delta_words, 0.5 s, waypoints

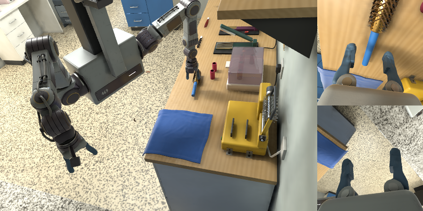R -361 617 446, 0 100 0, -74 0 -67, 72. L 39 950 1209, 0 100 0, 97 0 -23, 52. Base. Camera 1044, -13 68 72, 98 18 0

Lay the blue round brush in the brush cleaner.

L right 4 down 51 near 5 tipaway 0 B500500500
